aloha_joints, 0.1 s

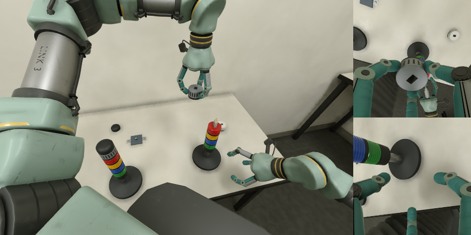R joints 57 42 -75 117 -132 63 -18, 453 -38 849, 19 61 -77, -23 -73 -64, 81, tips 0 -48 146, 42 24 146, -42 24 147. L joints 122 33 -113 94 -96 103 21, 507 183 1092, 0 0 -100, 100 -2 0, 43, tips 0 29 146, 26 -15 146, -26 -15 146. Torso joints 355. Base. Head 28 45. Camera 96 38 1392, 62 33 -71, 47 -88 0
[2.133, 0.578, -1.965, 1.636, -1.670, 1.790, 0.369, 0.31, 0.000, 0.029, 0.146, 0.026, -0.015, 0.146, -0.026, -0.015, 0.146, 0.997, 0.726, -1.317, 2.042, -2.296, 1.094, -0.314, 0.57, 0.000, -0.048, 0.146, 0.042, 0.024, 0.146, -0.042, 0.024, 0.147, 0.355, 0.000, 0.000, 0.000, 0.489, 0.787]

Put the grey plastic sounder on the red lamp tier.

[2.119, 0.479, -1.910, 1.635, -1.651, 1.788, 0.582, 0.20, 0.000, 0.012, 0.140, 0.004, -0.002, 0.136, -0.006, -0.005, 0.137, 0.997, 0.726, -1.317, 2.041, -2.295, 1.094, -0.315, 0.57, 0.000, -0.048, 0.146, 0.042, 0.025, 0.146, -0.042, 0.024, 0.147, 0.355, 0.000, 0.000, 0.000, 0.488, 0.787]
